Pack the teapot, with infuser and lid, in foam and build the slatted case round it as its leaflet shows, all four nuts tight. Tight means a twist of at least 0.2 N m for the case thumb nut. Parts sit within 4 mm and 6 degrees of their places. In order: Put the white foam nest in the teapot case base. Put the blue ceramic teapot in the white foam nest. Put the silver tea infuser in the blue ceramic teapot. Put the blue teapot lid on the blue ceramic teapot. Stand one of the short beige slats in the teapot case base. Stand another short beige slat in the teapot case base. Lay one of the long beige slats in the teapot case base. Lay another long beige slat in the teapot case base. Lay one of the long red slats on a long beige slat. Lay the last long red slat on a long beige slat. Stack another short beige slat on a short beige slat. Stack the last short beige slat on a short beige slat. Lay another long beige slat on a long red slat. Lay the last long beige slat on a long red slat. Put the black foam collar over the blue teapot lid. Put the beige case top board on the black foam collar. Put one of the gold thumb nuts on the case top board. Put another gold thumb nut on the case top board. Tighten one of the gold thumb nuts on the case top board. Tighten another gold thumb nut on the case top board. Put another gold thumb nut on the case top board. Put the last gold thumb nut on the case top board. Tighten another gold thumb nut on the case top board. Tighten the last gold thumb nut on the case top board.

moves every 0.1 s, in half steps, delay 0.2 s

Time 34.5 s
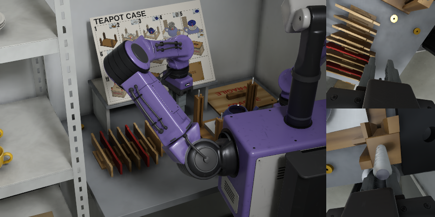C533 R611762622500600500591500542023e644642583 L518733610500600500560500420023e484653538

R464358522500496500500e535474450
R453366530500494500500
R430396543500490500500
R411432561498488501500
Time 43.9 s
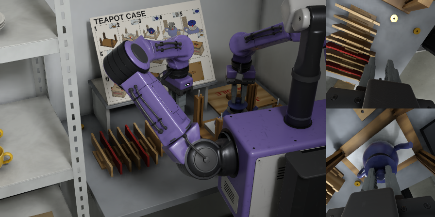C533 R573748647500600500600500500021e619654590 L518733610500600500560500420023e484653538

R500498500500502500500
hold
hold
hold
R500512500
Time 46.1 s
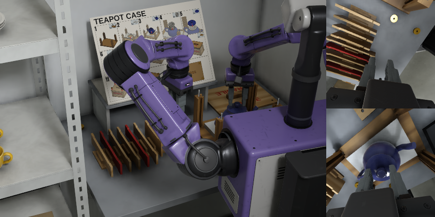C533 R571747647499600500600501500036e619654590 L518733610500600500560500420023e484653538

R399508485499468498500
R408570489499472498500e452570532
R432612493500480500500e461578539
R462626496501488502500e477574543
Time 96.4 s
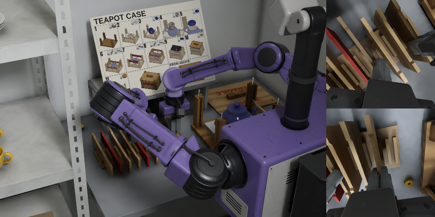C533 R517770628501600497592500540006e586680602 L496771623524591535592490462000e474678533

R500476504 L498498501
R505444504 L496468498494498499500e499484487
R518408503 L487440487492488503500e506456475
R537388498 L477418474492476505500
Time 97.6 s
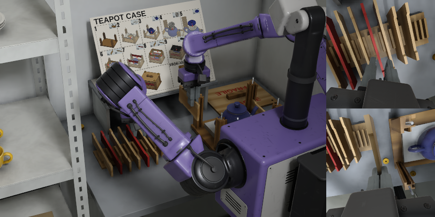C533 R534737628500600499591500541006e606654599 L486758613508596527600493496020e480661527

R571508500e560476498 L461498449478454502500
R545536500e532494506 L463498448478454499500
R520540502 L463498448478454499500
R507526500502500499500 L461500449479456497500
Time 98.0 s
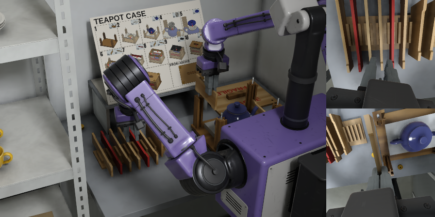C533 R549729628499600499591501541006e621646597 L480757603500599516597496525020e485655526

L462498451479456497500
L469498454481460496500
L478498464486470497500
hold
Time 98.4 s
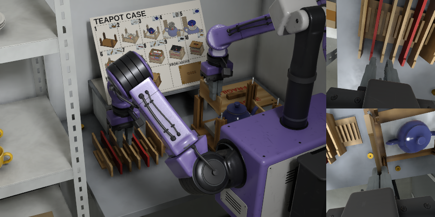C533 R550733628500600500591500541006e621646598 L474757596499600504588498547020e487653526

hold
hold
hold
R501504502501498502500
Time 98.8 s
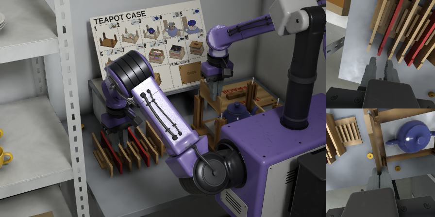C533 R550733628500600500591500541006e621646598 L471757592500600500583500556020e487653526

R501510502504498502500
R503514501507498503500
R503516501
R503514498506500501500
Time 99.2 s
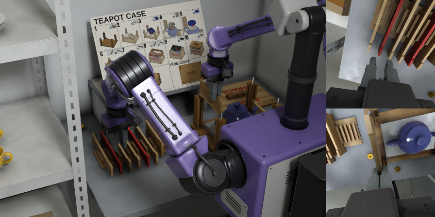C533 R550734629499600501591501541006e621646598 L471757592500600500583500556020e487653526

R503512498504500502500
R502510496
R504508495
R503508498499500498500
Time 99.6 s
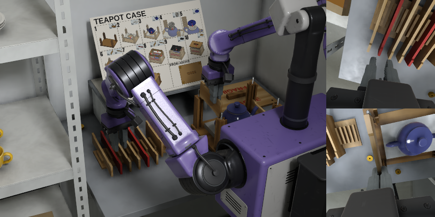C533 R551736628497600504591501541006e621645597 L471757592500600500583500556020e487653526

R503508501495500496500
R502512503491500494500 L500500500
R500514504490498495500
hold
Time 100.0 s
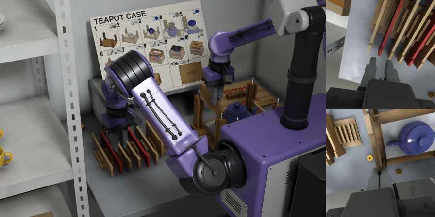C533 R551737628498600502591501541006e621646598 L471757592500600500583500556020e487653526

hold
R503502501499500498500
hold
hold
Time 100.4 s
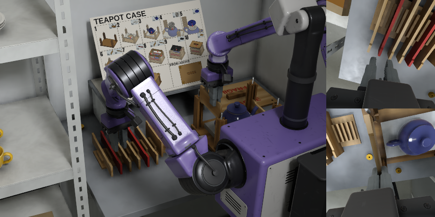C533 R551739628500600498591501542006e620648600 L471757592500600500583500556020e487653526

hold
R503528501
R504558502499500498500
R504592502e474534526
R504610502e469540529
R504618502e462546531
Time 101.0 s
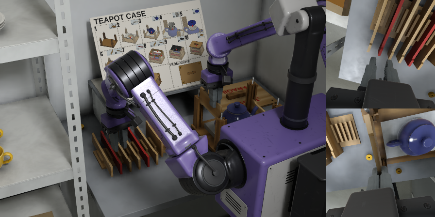C533 R551743628500600497591501542006e618650602 L471757592500600500583500556020e487653526

R503614501
R504596502
R504572502
R504542502
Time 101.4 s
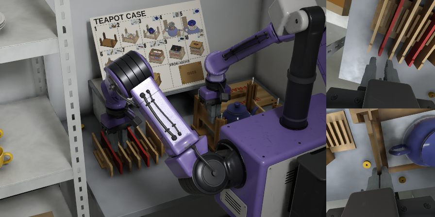C533 R550760628501600497591501542006e612657606 L471757592500600500583500556020e487653526

hold
hold
hold
R506504501499500498515
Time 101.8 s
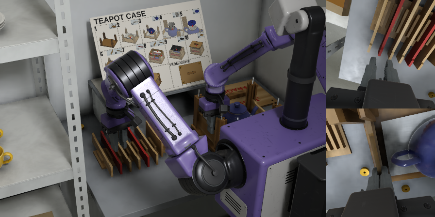C533 R550767628500600498591501542006e610659607 L471757592500600500583500556020e487653526

R506504501499500498512
hold
R500500500
R499494498
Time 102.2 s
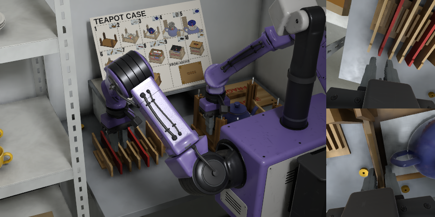C533 R551768629501600497591500542018e610659607 L471757592500600500583500556020e487653526

R497466499
R500430504
R504396518
R513374536e553462486
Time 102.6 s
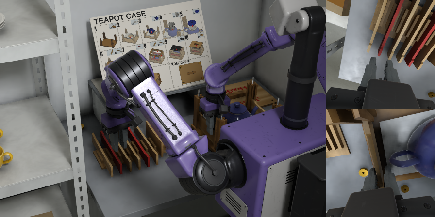C533 R551766629501600497591500542018e611658606 L471757592500600500583500556020e487653526

R520372563501500502500e556472496
R528378586e553484505
R531388603e541496510
R533394609e530504514
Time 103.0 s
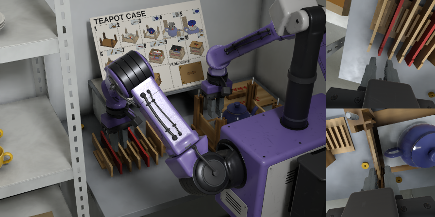C533 R553747635500600498591501542018e620652605 L471757592500600500583500556020e487653526

R534398611502500499500e518510514
R534396611e511514517
R538398613503500501500
R539400612
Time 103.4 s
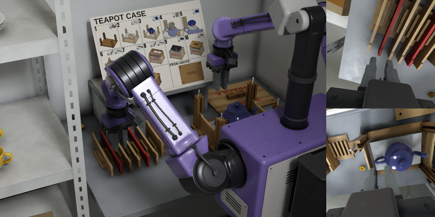C533 R558730651500600498591501542018e624653607 L471757592500600500583500556020e487653526

R536412603503500501500
R530428582
R519452554
hold
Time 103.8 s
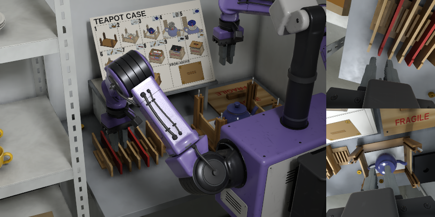C533 R563715668499600499591501542018e622657610 L471757592500600500583500556020e487653526

hold
hold
hold
hold
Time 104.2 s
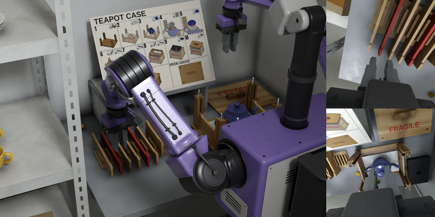C533 R565711673499600499591501542018e621659611 L471757592500600500583500556020e487653526

B500500495
B500500481
L501500502 B500500462
R506500501 B500500445
L508498505 B500500438
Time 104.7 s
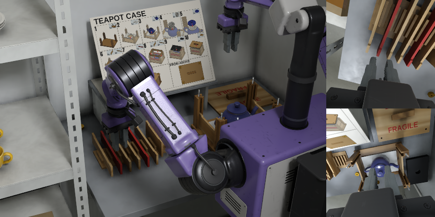C533 R570711673500600500592500539018e625659609 L473757596500600500584500554020e488653531

R507500503 B500500440
B500500452
L496500498 B500500470
R493498497
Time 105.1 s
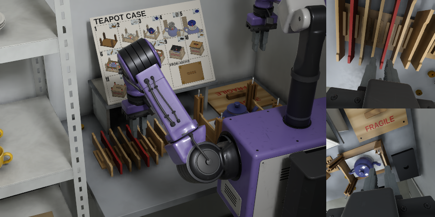C533 R598711675499600500597501523018e641659603 L490757615500600500592500539020e493653548

R492500498 L493502497
hold
hold
hold
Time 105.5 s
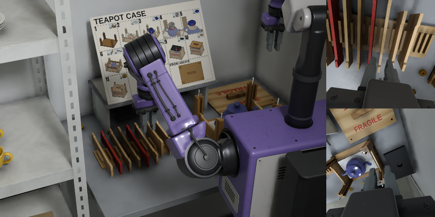C533 R603711675499600500598501520018e643659602 L493757618500600500593500536020e493653550

hold
L479504485
L453508470500498500500
L425514452
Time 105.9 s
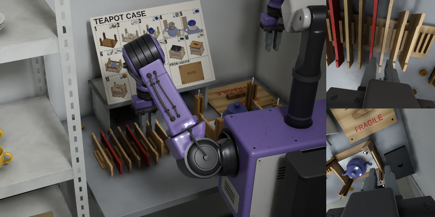C533 R603711675499600500598501520018e643659602 L493757618500600500593500536020e493653549

L408518440500496500500
L398522432500496500500
L394526429500496500500e446512447
L395532434500496500500e446518451
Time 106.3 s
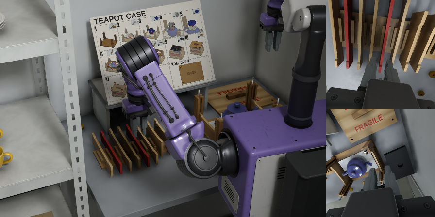C533 R603711675499600500598501520018e643659602 L482759611500600500593500537020e487653543

L400540438498496501500e448526459
L420546451
L442548463
L467536478
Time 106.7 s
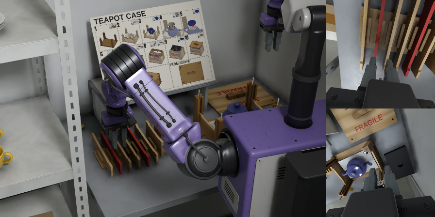C533 R603711675499600500598501520018e643659602 L466764601500600500592500539020e479657536

hold
L495508496
hold
hold
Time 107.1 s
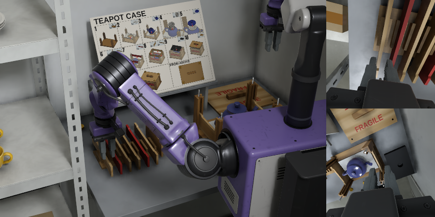C533 R603711675499600500598501520018e643659602 L461770597500600499592500539020e476659536

hold
L499508498
L500516496
L499518494502500499500
L500516496
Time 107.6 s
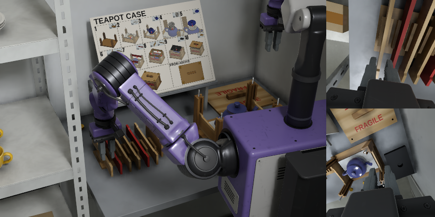C533 R603711675499600500598501520018e643659602 L461771597500600499592500539020e476660537

L498518497
L501522497
L500522500
L501516502
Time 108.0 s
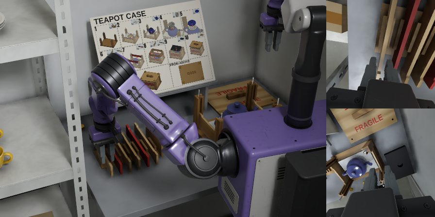C533 R603711675499600500598501520018e643659602 L460773596500600500592500539020e476660537

hold
hold
hold
L499500498500500500480
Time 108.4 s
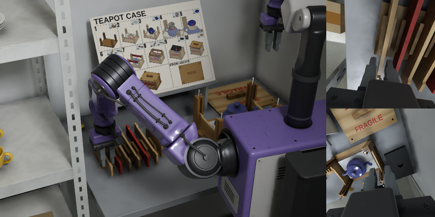C533 R603711675499600500598501520018e643659602 L461776596500600500592500539020e475662538

hold
L500502500
hold
hold
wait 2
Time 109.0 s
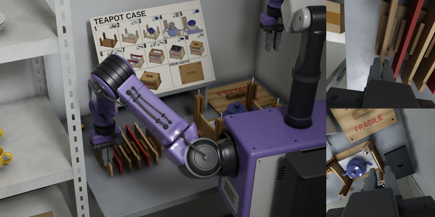C533 R603711675499600500598501520018e643659602 L461776596501600500592499539006e475662538

hold
L500468500
L501436494
L512406478
L530396458500502500500e525434428
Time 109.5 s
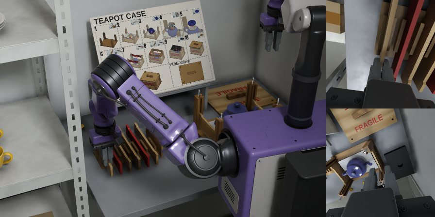C533 R603711675499600500598501520018e643659602 L460775596500600500592500539006e476660537

L556396453498512501500e534432422
L580402462498522501500e538438429
L600416487498534501500
L612430510497542499500
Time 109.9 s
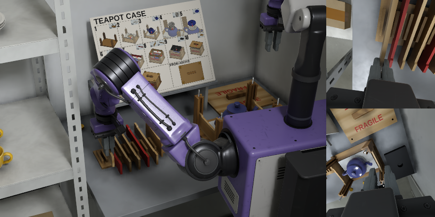C533 R603711675499600500598501520018e643659602 L465759591500600501593500537006e481650525

L620442526497548499500
L622448537499552498500
L620452538499552498500e524486516
L617450540501552497500e522490520
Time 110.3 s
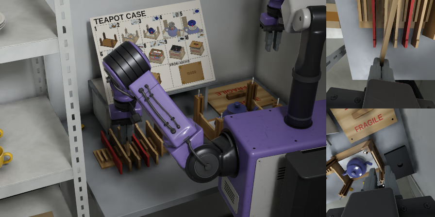C533 R603711675499600500598501520018e643659602 L482748592499600500599501516006e487644523

L617450540499552498500e522492524
L617450540500552500500e525492529
L616448543500552500500
L616448546500552500500
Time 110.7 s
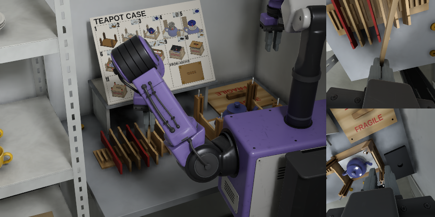C533 R603711675499600500598501520018e643659602 L500740598500600500599500488006e491643527

L617448545501552497500
L617450545501552497500
L616452543501552497500
L615454541500552500500
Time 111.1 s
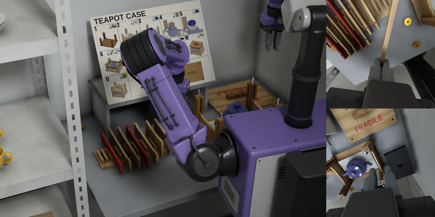C533 R603711675499600500598501520018e643659602 L518732605499600500592501461006e496642533

L615456541500552500500
L618460542500552500500e544510555
L616468543501550497500
L616478543501550497500
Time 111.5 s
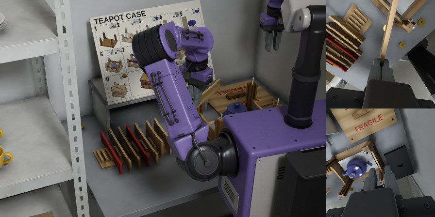C533 R603711675499600500598501520018e643659602 L536725611499600500578500437006e504642541

L615490544501550497500
L614504542502550499500
L602538538502546499500
L586572531502538499500
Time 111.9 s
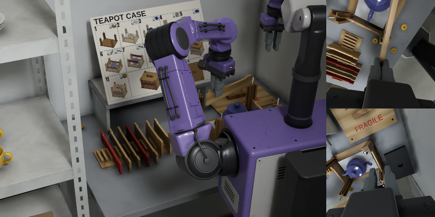C533 R603711675499600500598501520018e643659602 L552721617500600499561500421006e509644548

L555590520502524499500
L528588511
L508562505
hold
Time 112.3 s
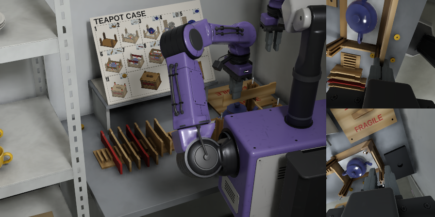C533 R603711675499600500598501520018e643659602 L567731623499600499541500409006e519651560

hold
L499504498
hold
hold
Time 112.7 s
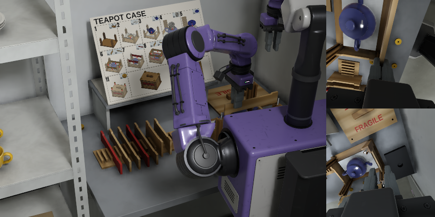C533 R603711675499600500598501520018e643659602 L567737623500600500540500409006e519652561

L499506498501500497500
L501512497501502494500e483508503
L500516496500502493500
L501518497501500494500
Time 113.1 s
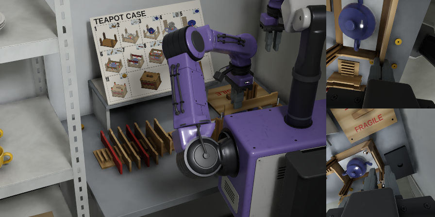C533 R603711675499600500598501520018e643659602 L567738623501600500540500408006e518652561

L499516498501500494500
L499514498
L498510497
L495508496
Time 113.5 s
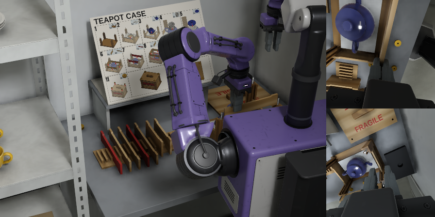C533 R603711675499600500598501520018e643659602 L567741622504600501540499408006e516654561

L496506498499500503500
L496508498
L500510500497500507500
L500512500497500507500
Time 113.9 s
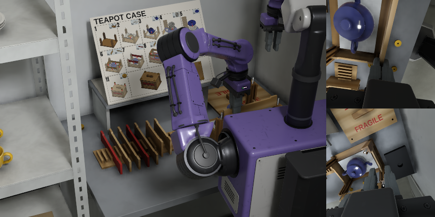C533 R603711675499600500598501520018e643659602 L567742622503600501540499408006e516654562

L500510500497500507500
hold
hold
hold
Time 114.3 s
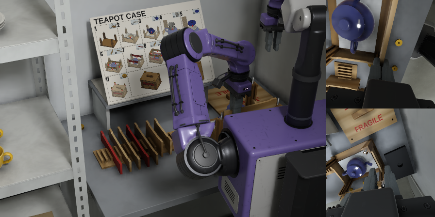C533 R603711675499600500598501520018e643659602 L567743622500600500540499408006e518655563

L499528498
L502560499
L502594499
L502610499
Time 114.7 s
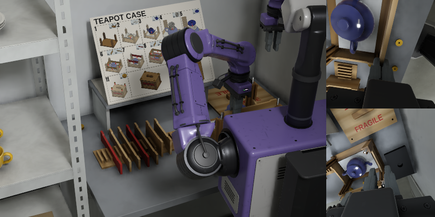C533 R603711675499600500598501520018e643659602 L567746622500600500540499409006e519656564

L501616497
L501612497e513552536
L501592497e510546531
L501568497500502500500e508538524
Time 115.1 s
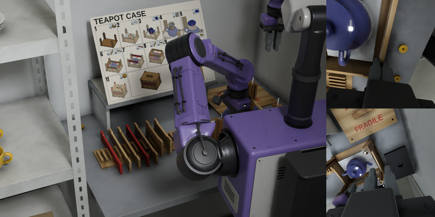C533 R603711675499600500598501520018e643659602 L567764622500600499541499409006e521662569

L501540497
hold
hold
hold
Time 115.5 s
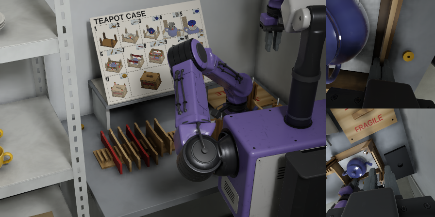C533 R603711675499600500598501520018e643659602 L567772622500600500540500409006e522667572

hold
L501506497500500500514
L501506497500500500512
L500502500500500500500
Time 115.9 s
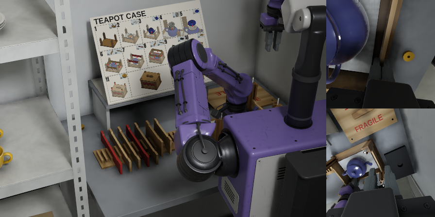C533 R603711675499600500598501520018e643659602 L567772622500600499540500408020e523667572

hold
L500494500
L498466501
L497432502
